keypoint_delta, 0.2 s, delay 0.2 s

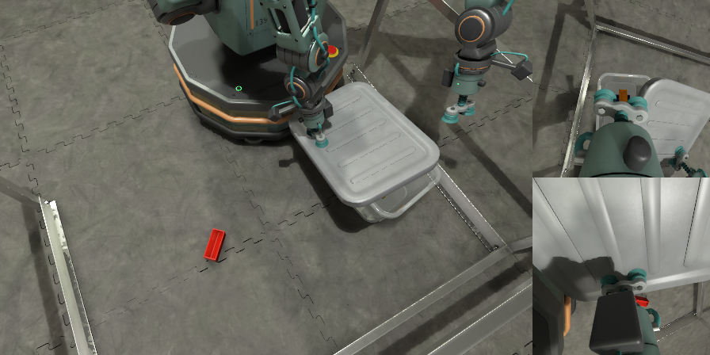R 140 699 435, 28 95 -15, 40 -25 -88, 0. L 427 570 412, 17 89 -42, -89 -5 -45, 40. Camera 965, 1 91 42, 100 -1 0

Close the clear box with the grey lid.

R573527487475506528483510531 L500500500
